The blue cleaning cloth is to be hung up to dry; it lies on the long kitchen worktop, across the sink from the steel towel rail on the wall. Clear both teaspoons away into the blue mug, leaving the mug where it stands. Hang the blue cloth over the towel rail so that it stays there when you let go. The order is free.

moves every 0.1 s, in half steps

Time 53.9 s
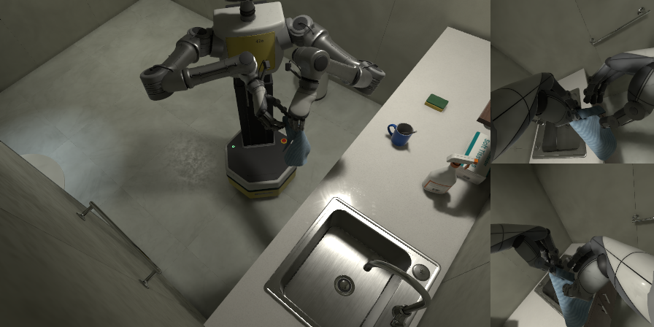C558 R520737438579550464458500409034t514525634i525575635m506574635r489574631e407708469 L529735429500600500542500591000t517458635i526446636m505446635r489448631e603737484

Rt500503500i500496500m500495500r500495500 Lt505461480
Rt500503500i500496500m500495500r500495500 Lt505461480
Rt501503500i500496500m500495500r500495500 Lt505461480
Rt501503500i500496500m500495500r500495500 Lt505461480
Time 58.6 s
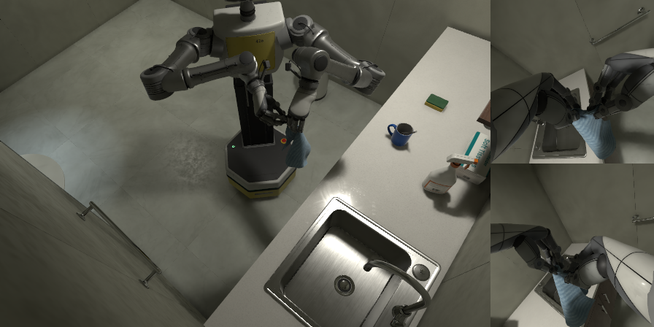C558 R520737438579550464458500409000t517543635i526553635m508552636r489551632e407708469 L529735429500600500542500591006t517459633i525438636m506436635r489435632e603737484

Rt505538481 Lt497515500i499485499m500489500r500491499
Rt505538481 Lt499506500i499495499m500495500
Rt505538481 Lt500500501
Rt505538481 Li500502500
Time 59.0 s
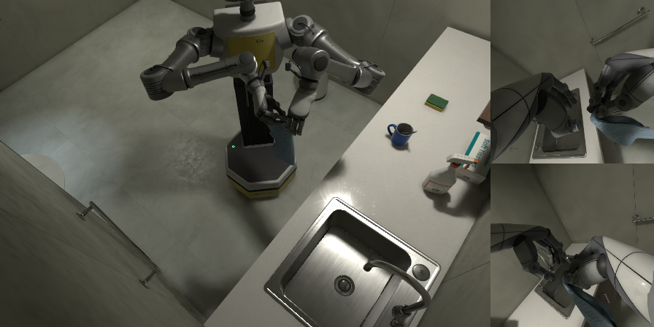C558 R520737438579550464458500409000t517543635i526553635m508552636r489551632e407708469 L529735429500600500542500591031t515473634i524425635m506426635r489426631e603737484

Rt505538481
Rt505538481
Rt505538481
Rt505538481
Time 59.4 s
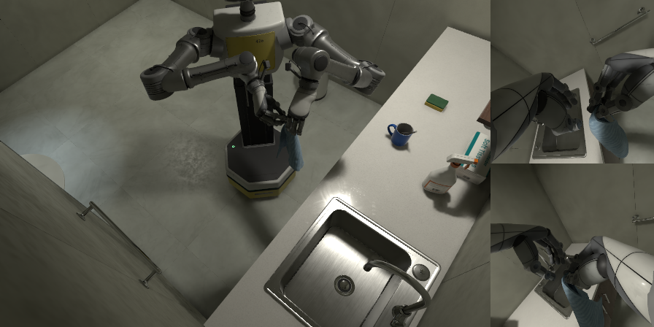C558 R520737438579550464458500409000t517543635i526553635m508552636r489551632e407708469 L529735429500600500542500591029t515472635i525427635m506426635r489426631e603737484

Rt505538481
Rt505538481
Rt505538481
Rt505538481 L499498504
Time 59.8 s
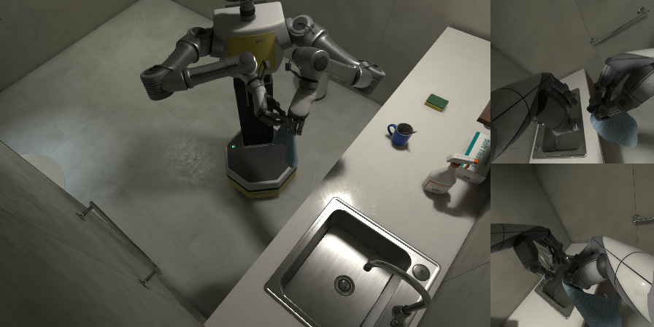C558 R520737438579550464458500409000t517543635i526553635m508552636r489551632e407708469 L529735429500600500542500591029t515472635i525427635m506426635r489426631e603737484

Rt505538481
Rt505538481
Rt505538481 L498498503
Rt505538481
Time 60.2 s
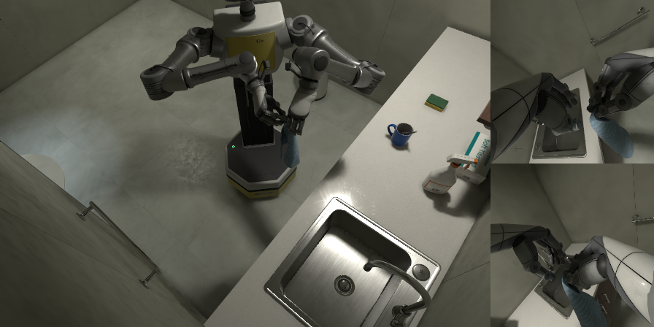C558 R520737438579550464458500409000t517543635i526553635m508552636r489551632e407708469 L529735429500600500542500591029t515472635i525427635m506426635r489426631e603737484

Rt505538481
Rt505538481
Rt505538481
Rt505538481
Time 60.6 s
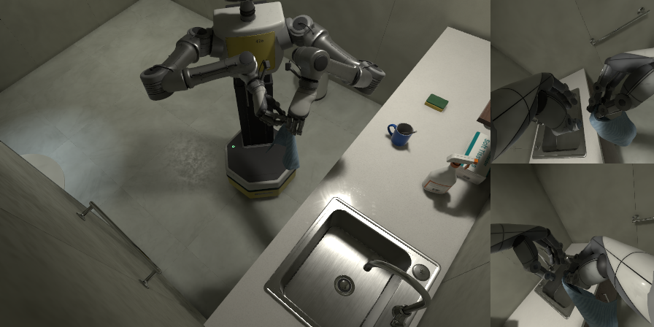C558 R520737438579550464458500409000t517543635i526553635m508552636r489551632e407708469 L529735429500600500542500591029t515472635i525427635m506426635r489426631e603737484

Rt505538481
Rt505538481
Rt505538481
Rt505538481
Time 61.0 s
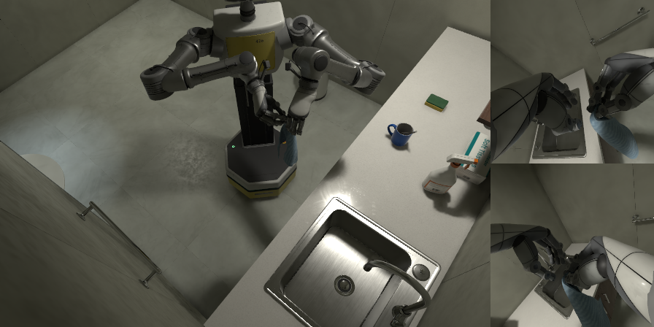C558 R520737438579550464458500409000t517543635i526553635m508552636r489551632e407708469 L529735429500600500542500591029t515472635i525427635m506426635r489426631e603737484

Rt505538481 L504492501
Rt505538481 L515482496
R483498510t505538481 L531468491
R459498522t505538481 L544460487
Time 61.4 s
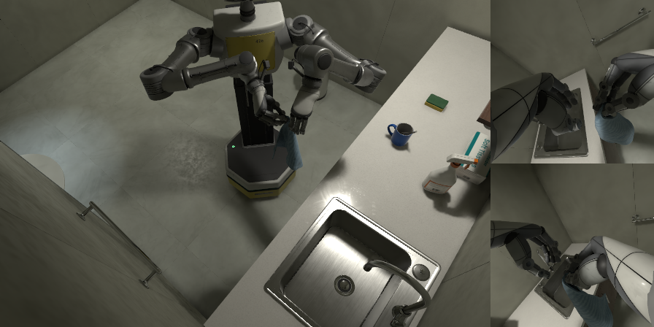C558 R519737438579550464458500409000t517543635i526553635m508552636r489551632e406708469 L532731428500600500542500591029t515472635i525427635m506426635r489426631e604735485

R429496525498504499500t505538481 L558460493
R406492520498508499500t505538481e420492535 L573466502
R394490502497516498500t505538481e415492542 L587472509
R395486480496522499500t505538481 L597478516
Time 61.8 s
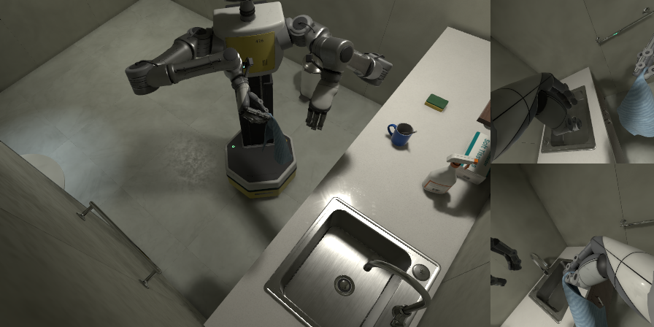C558 R501736441577548459453499412000t517543635i526553635m508552636r489551632e391706476 L547725427499600500542500591029t515472635i525427635m506426635r489426631e611732490

R402484465496526499500t505538481 L591484517
R402480458495528496500t505538481 L578490515
R400482457495530496500t505538481 L549492511
R399482458495530496500t505538481
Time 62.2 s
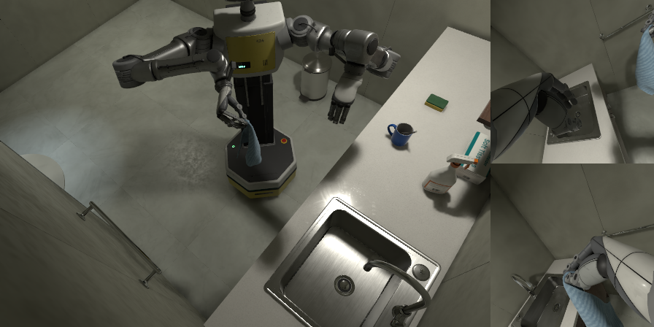C558 R481732432569545443437498422000t517543635i526553635m508553636r489551632e377707484 L564722430499600500542501591029t515472635i525427635m506426635r489426631e619732498

R399482458494530498500t505538481i493479490
R399482458492530497500t505538481e460498535
R400482457492530497500t505538481 L498498503
R404480459495530496500t505538481
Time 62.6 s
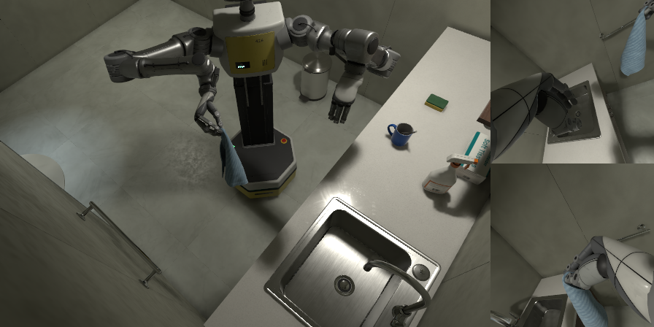C558 R459729422556541428422496437000t517543635i526553635m508553636r489551632e368707492 L563722430500600500542500591029t515472635i525427635m506426635r489426631e619732498

R405480460495530496500t505538481
R405480458494530498500t505538481
R405482458494530498500t505538481
R402482458495530496500t505538481
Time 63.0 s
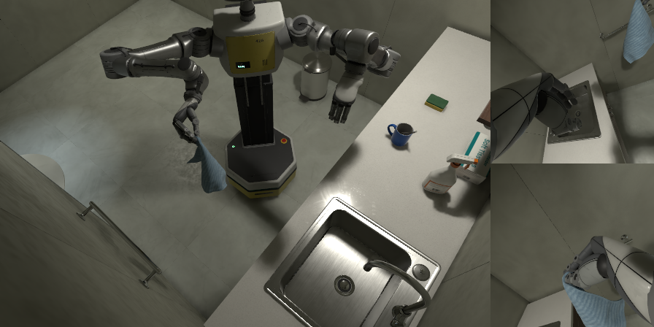C558 R438725413541537417411496455000t517543635i525553635m508553636r489551632e362708498 L564722430500600500542500591029t515472635i525427635m506426635r489426631e620732498

R404482459494530495500t505538481
R405480458492530497500t505538481e490504510
R405480458494530498500t505538481e495500506
R405480458494530498500t505538481e498500503
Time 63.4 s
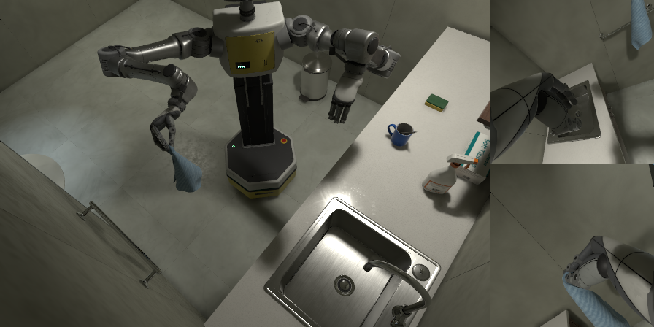C558 R417721403524533409403497474000t517543635i525553635m508553636r489551632e359708502 L563722430500600500542500591029t515472635i525427635m506426635r489426631e619732498

R405480458492530497500t505538481
R405482458492528497500t505538481
R406482456495530496500t505538481
R406482456495530496500t505538481
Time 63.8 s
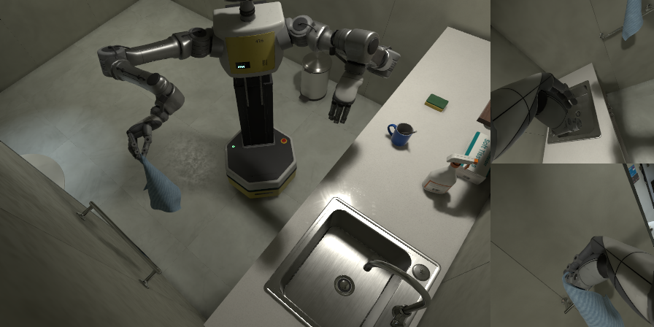C558 R396717393505529404400499494000t517543635i525553635m509553636r489551632e359709502 L563722430500600500542500591029t515472635i525427635m506426635r489426631e619732498

R417482461494526498500t505538481
R432486470494522498500t505538481
R457488481496516499500t505538481
Rt505538481
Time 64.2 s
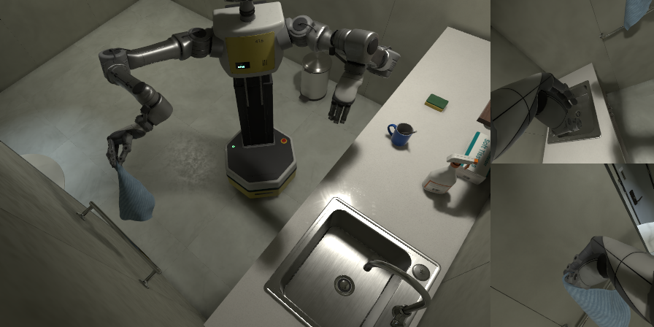C558 R381715386491526404400500510000t517543635i525553635m509553636r489551632e360710500 L563722430500600500542500591029t515472635i525427635m506426635r489426631e619732498

R499496502t505538481
Rt505538481
Rt505538481
Rt505538481
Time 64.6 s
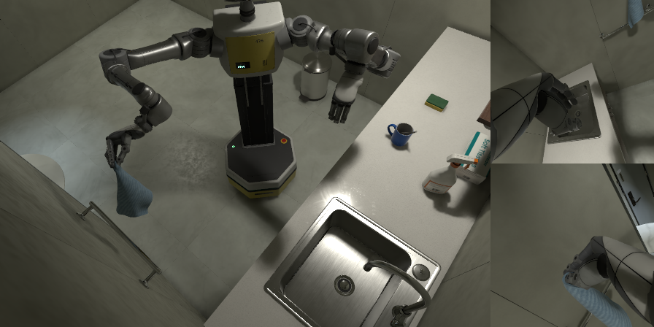C558 R381714386490526404401500511000t517543635i525553635m509553636r489551632e360710499 L563722430500600500542500591029t515472635i525427635m506426635r489426631e619732498

Rt505538481
R503498502t505538481 L502500501
Rt505538481 L503500502
Rt505538481
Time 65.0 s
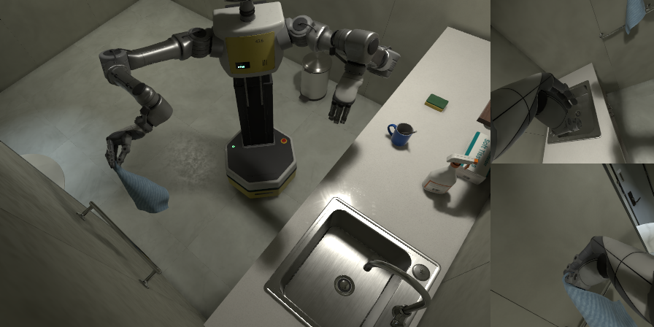C558 R381715385490526404401500511000t517543635i525553635m509553636r489551632e360710499 L564722430500600500542500591029t515472635i525427635m506426635r489426631e620732498

R502496504t505538481
Rt505538481
Rt505538481
Rt505538481
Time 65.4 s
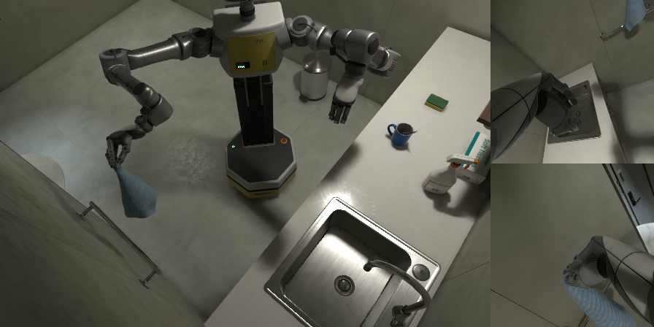C558 R381714386490526404401500511000t517543635i525553635m509553636r489551632e361710499 L564722430500600500542500591029t515472635i525427635m506426635r489426631e620732498

Rt505538481
Rt505538481
Rt505538481
Rt505538481
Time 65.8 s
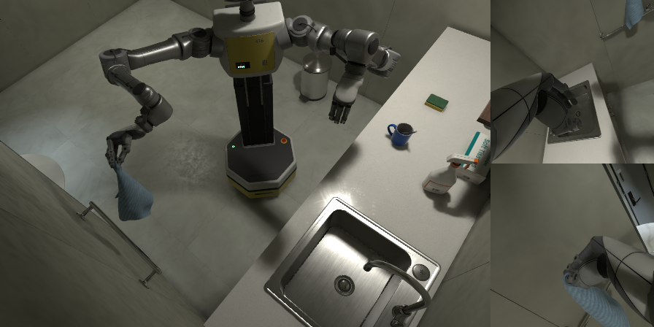C558 R381714386490526404401500511000t517543635i525553635m509553636r489551632e361710499 L564722430500600500542500591029t515472635i525427635m506426635r489426631e620732498

Rt505538481
Rt505538481
Rt505538481
Rt505538481
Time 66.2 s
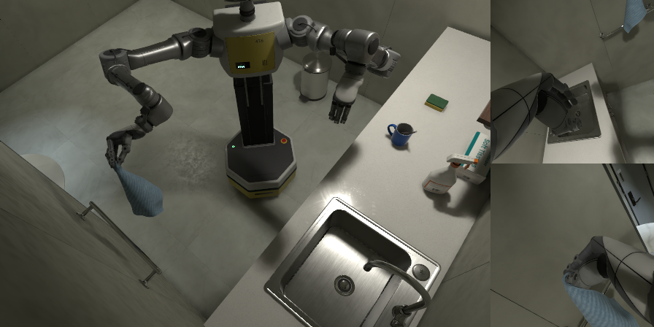C558 R381714386490526404401500511000t517543635i525553635m509553636r489551632e361710499 L564722430500600500542500591029t515472635i525427635m506426635r489426631e620732498

Rt505538481
Rt505538481
Rt505538481
Rt505538481
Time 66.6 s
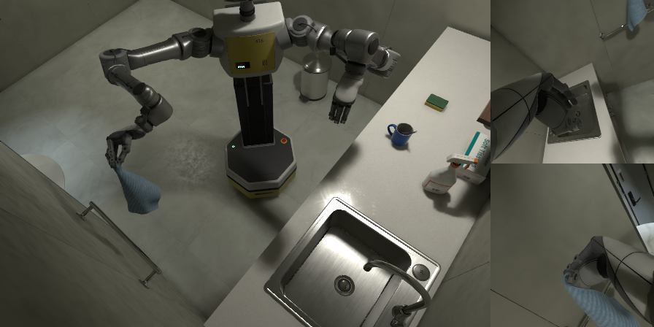C558 R381714386490526404401500511000t517543635i525553635m509553636r489551632e361710499 L564722430500600500542500591029t515472635i525427635m506426635r489426631e620732498

Rt505538481
Rt505538481
Rt505538481
Rt505538481
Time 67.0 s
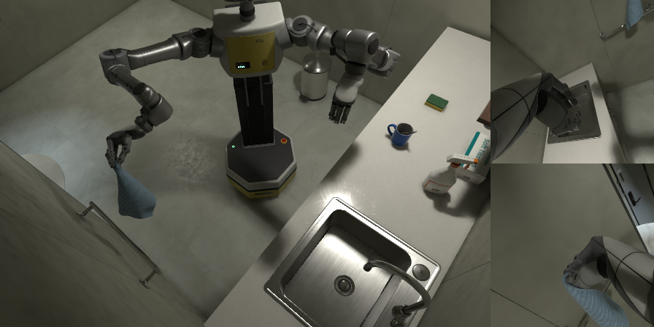C558 R381714386490526404401500511000t517543635i525553635m509553636r489551632e361710499 L564722430500600500542500591029t515472635i525427635m506426635r489426631e620732498

Rt505538481
Rt505538481
Rt505538481
Rt505538481
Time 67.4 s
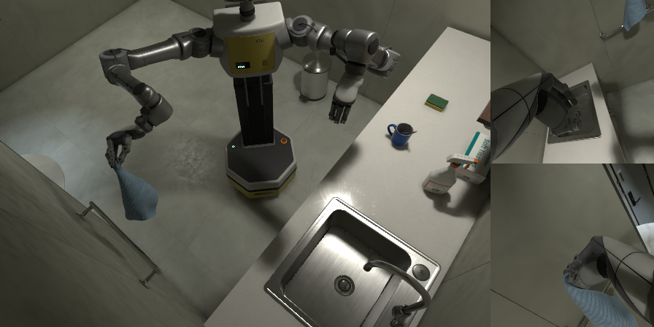C558 R381714386490526404401500511000t517543635i525553635m509553636r489551632e361710499 L564722430500600500542500591029t515472635i525427635m506426635r489426631e620732498

Rt505538481
Rt505538481
Rt505538481
Rt505538481
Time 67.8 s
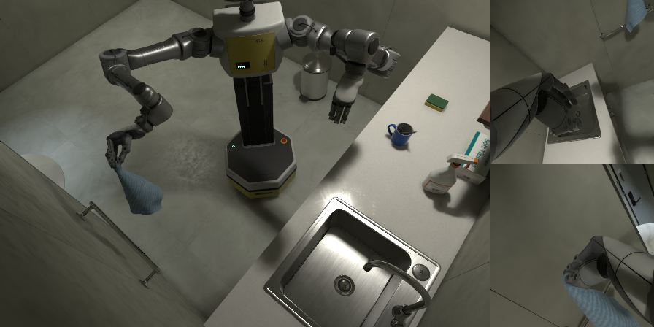C558 R381714386490526404401500511000t517543635i525553635m509553636r489551632e361710499 L564722430500600500542500591029t515472635i525427635m506426635r489426631e620732498

Rt505538481
Rt505538481
Rt505538481
Rt505538481
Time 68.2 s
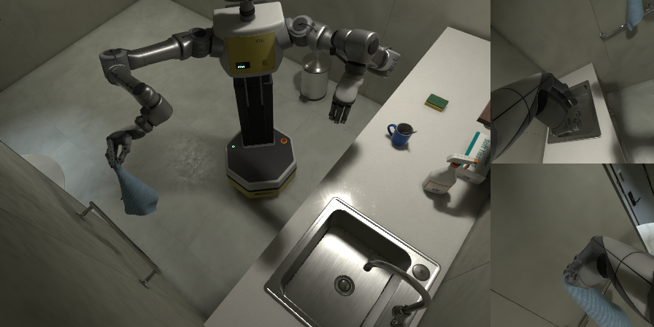C558 R381714386490526404401500511000t517543635i525553635m509553636r489551632e361710499 L564722430500600500542500591029t515472635i525427635m506426635r489426631e620732498

Rt505538481
Rt505538481
Rt505538481
Rt505538481
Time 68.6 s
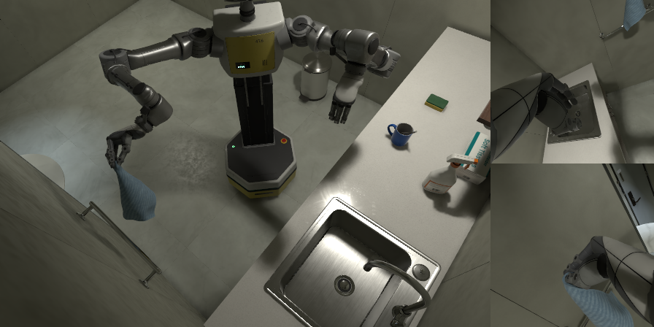C558 R381714386490526404401500511000t517543635i525553635m509553636r489551632e361710499 L564722430500600500542500591029t515472635i525427635m506426635r489426631e620732498

Rt505538481
Rt505538481
Rt505538481
Rt505538481
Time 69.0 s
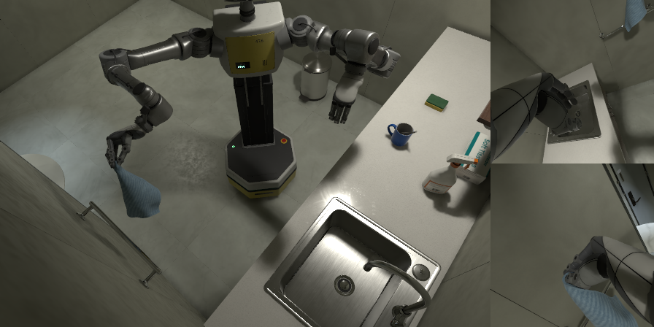C558 R381714386490526404401500511000t517543635i525553635m509553636r489551632e361710499 L564722430500600500542500591029t515472635i525427635m506426635r489426631e620732498

Rt505538481
Rt505538481
Rt505538481
Rt505538481
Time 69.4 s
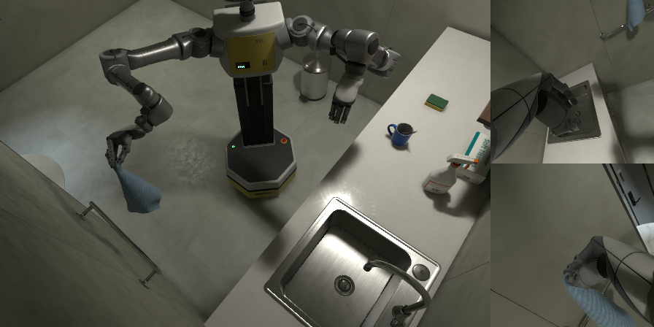C558 R381714386490526404401500511000t517543635i525553635m509553636r489551632e361710499 L564722430500600500542500591029t515472635i525427635m506426635r489426631e620732498

Rt505538481
Rt505538481
Rt505538481
Rt505538481
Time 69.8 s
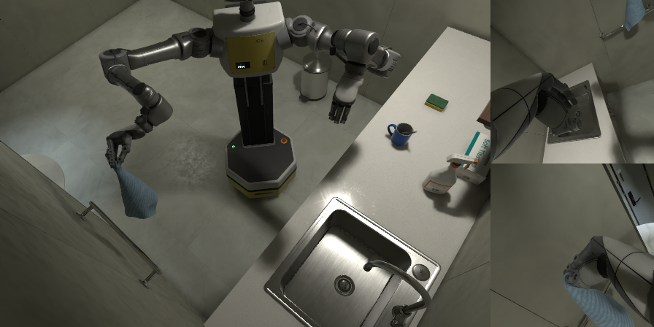C558 R381714386490526404401500511000t517543635i525553635m509553636r489551632e361710499 L564722430500600500542500591029t515472635i525427635m506426635r489426631e620732498

Rt505538481
Rt505538481
Rt505538481
Rt505538481
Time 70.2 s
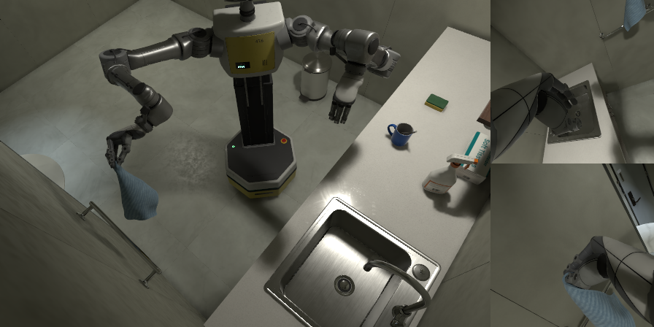C558 R381714386490526404401500511000t517543635i525553635m509553636r489551632e361710499 L564722430500600500542500591029t515472635i525427635m506426635r489426631e620732498

Rt505538481
Rt505538481
Rt505538481
Rt505538481
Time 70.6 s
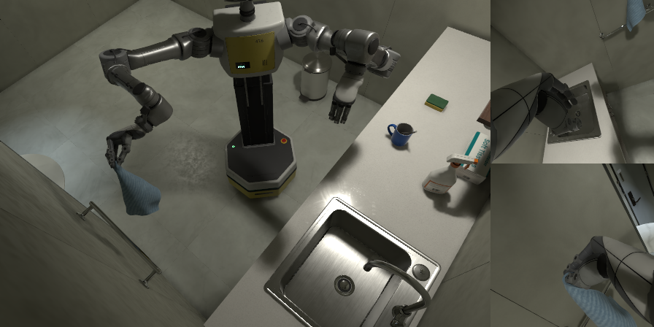C558 R381714386490526404401500511000t517543635i525553635m509553636r489551632e361710499 L564722430500600500542500591029t515472635i525427635m506426635r489426631e620732498

Rt505538481
Rt505538481
Rt505538481
Rt505538481
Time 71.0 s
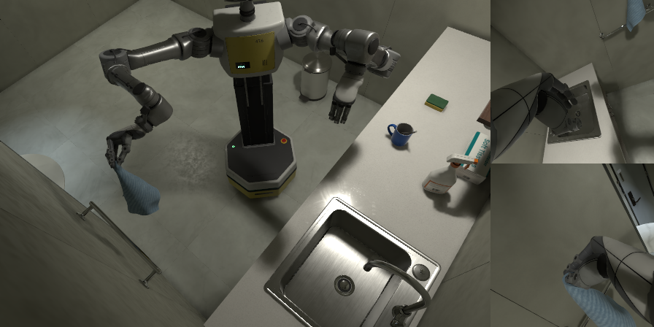C558 R381714386490526404401500511000t517543635i525553635m509553636r489551632e361710499 L564722430500600500542500591029t515472635i525427635m506426635r489426631e620732498

Rt505538481
Rt505538481
Rt505538481
Rt505538481
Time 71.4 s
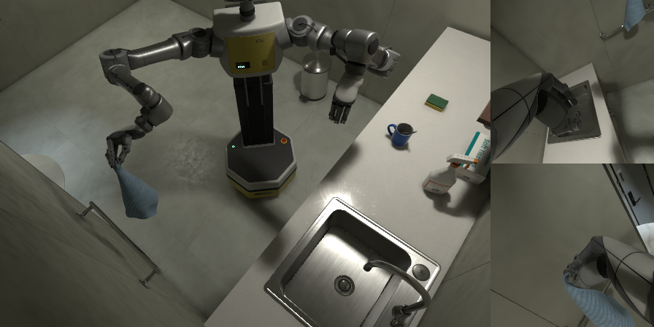C558 R381714386490526404401500511000t517543635i525553635m509553636r489551632e361710499 L564722430500600500542500591029t515472635i525427635m506426635r489426631e620732498

Rt505538481
Rt505538481
Rt505538481
Rt505538481
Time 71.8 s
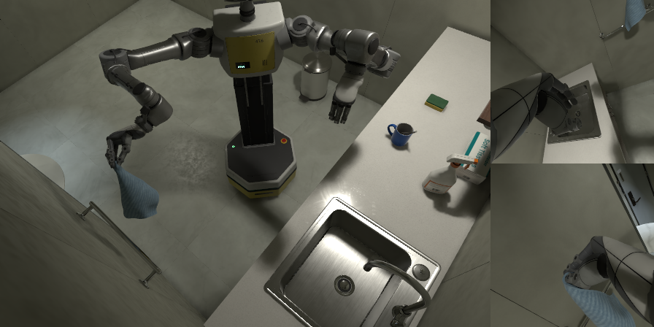C558 R381714386490526404401500511000t517543635i525553635m509553636r489551632e361710499 L564722430500600500542500591029t515472635i525427635m506426635r489426631e620732498

Rt505538481
Rt505538481
Rt505538481
Rt505538481
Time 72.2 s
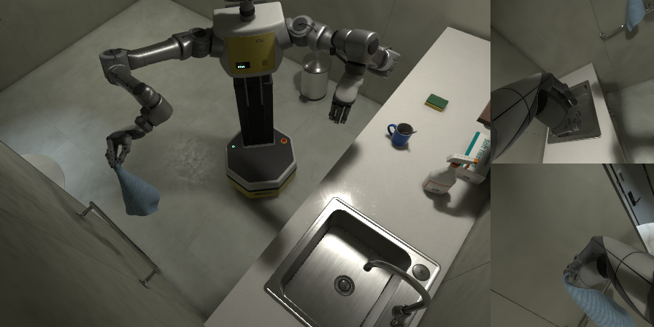C558 R381714386490526404401500511000t517543635i525553635m509553636r489551632e361710499 L564722430500600500542500591029t515472635i525427635m506426635r489426631e620732498

Rt505538481
Rt505538481
Rt505538481
Rt505538481
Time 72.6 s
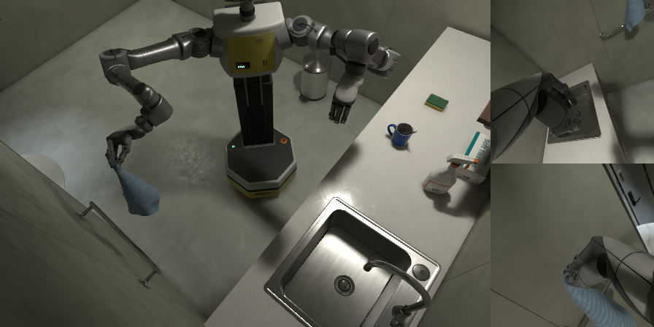C558 R381714386490526404401500511000t517543635i525553635m509553636r489551632e361710499 L564722430500600500542500591029t515472635i525427635m506426635r489426631e620732498

Rt505538481
Rt505538481
Rt505538481
Rt505538481
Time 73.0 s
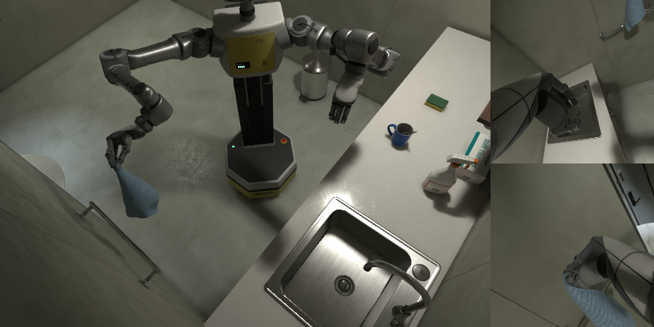C558 R381714386490526404401500511000t517543635i525553635m509553636r489551632e361710499 L564722430500600500542500591029t515472635i525427635m506426635r489426631e620732498

Rt505538481
Rt505538481
Rt505538481
Rt505538481
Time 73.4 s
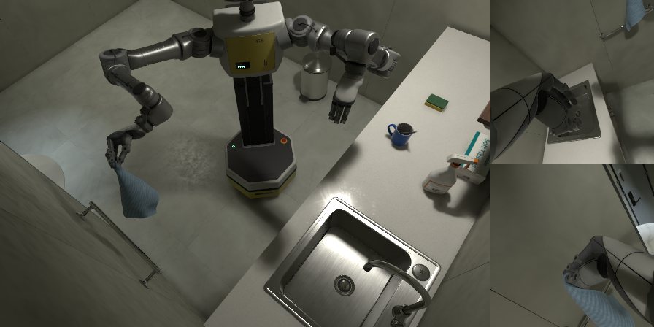C558 R381714386490526404401500511000t517543635i525553635m509553636r489551632e361710499 L564722430500600500542500591029t515472635i525427635m506426635r489426631e620732498

Rt505538481
Rt505538481
Rt505538481
Rt505538481
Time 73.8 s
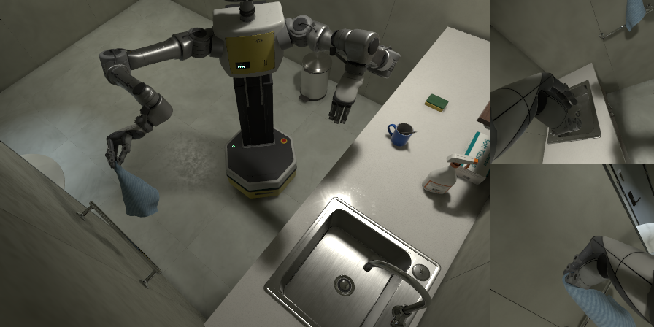C558 R381714386490526404401500511000t517543635i525553635m509553636r489551632e361710499 L564722430500600500542500591029t515472635i525427635m506426635r489426631e620732498

Rt505538481
Rt505538481
Rt505538481
Rt505538481
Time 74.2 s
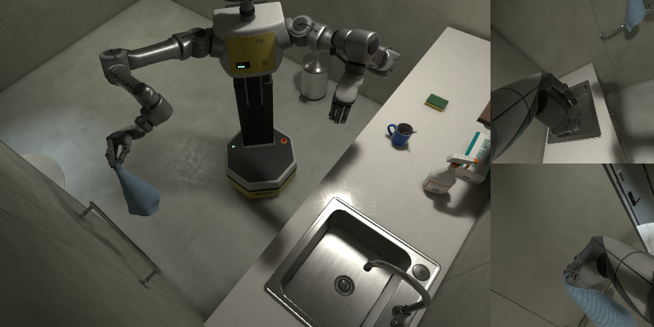C558 R381714386490526404401500511000t517543635i525553635m509553636r489551632e361710499 L564722430500600500542500591029t515472635i525427635m506426635r489426631e620732498

Rt505538481
Rt505538481
Rt505538481
Rt505538481
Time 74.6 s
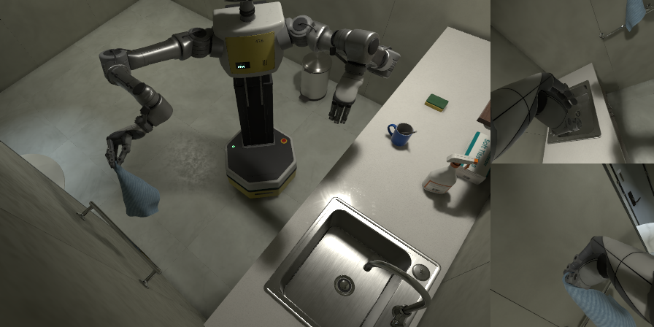C558 R381714386490526404401500511000t517543635i525553635m509553636r489551632e361710499 L564722430500600500542500591029t515472635i525427635m506426635r489426631e620732498

Rt505538481
Rt505538481
Rt505538481
Rt505538481
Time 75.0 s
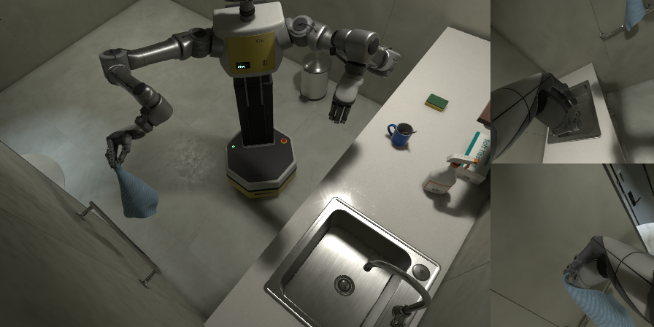C558 R381714386490526404401500511000t517543635i525553635m509553636r489551632e361710499 L564722430500600500542500591029t515472635i525427635m506426635r489426631e620732498

Rt505538481
Rt505538481
Rt505538481
Rt505538481
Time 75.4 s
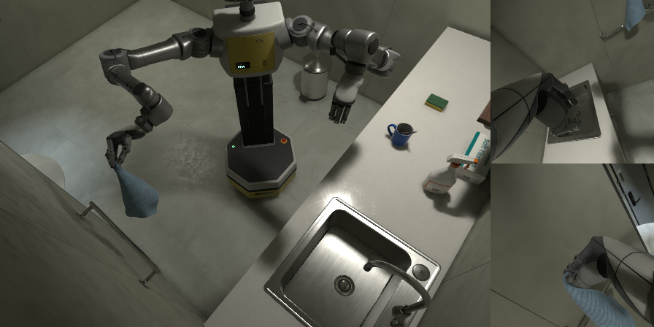C558 R381714386490526404401500511000t517543635i525553635m509553636r489551632e361710499 L564722430500600500542500591029t515472635i525427635m506426635r489426631e620732498

Rt505538481
Rt505538481
Rt505538481
Rt505538481
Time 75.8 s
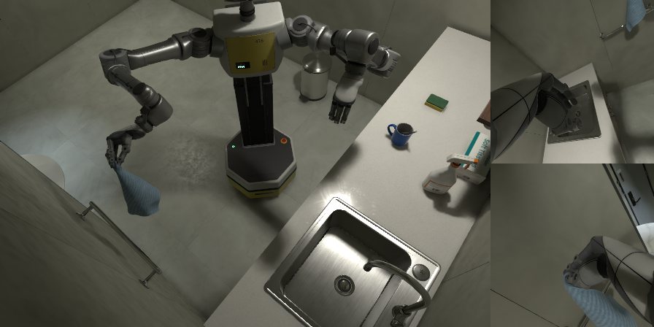C558 R381714386490526404401500511000t517543635i525553635m509553636r489551632e361710499 L564722430500600500542500591029t515472635i525427635m506426635r489426631e620732498

Rt505538481
Rt505538481
Rt505538481
Rt505538481
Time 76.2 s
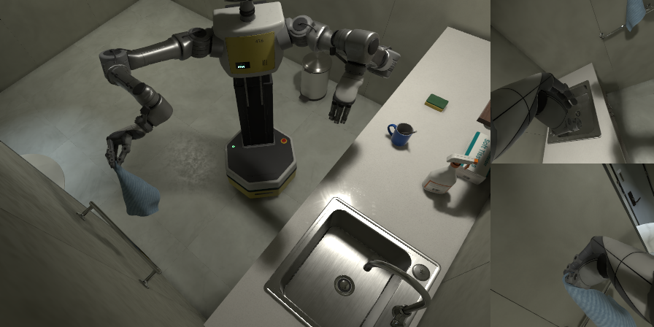C558 R381714386490526404401500511000t517543635i525553635m509553636r489551632e361710499 L564722430500600500542500591029t515472635i525427635m506426635r489426631e620732498

Rt505538481
Rt505538481
Rt505538481
Rt505538481
